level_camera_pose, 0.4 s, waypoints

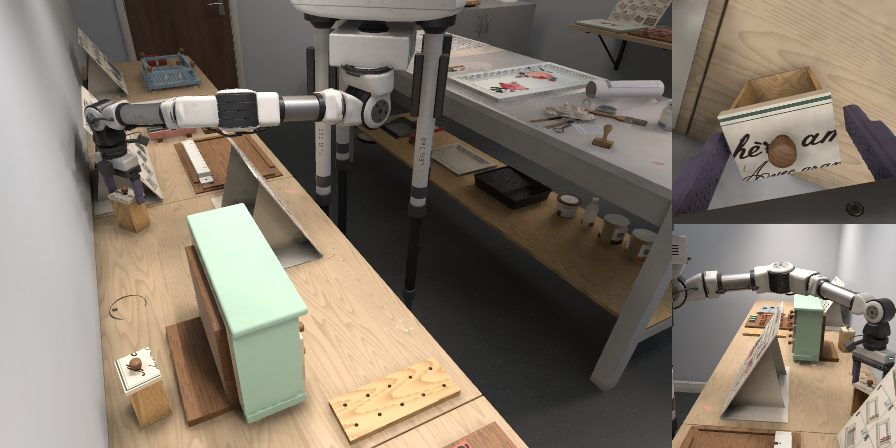R -566 618 1077, 0 100 0, 90 0 -45, 90. Base. Camera 718, 0 55 83, 100 0 0
R358654519500600500590500455090 B500500500

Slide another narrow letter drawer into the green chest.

R358656519
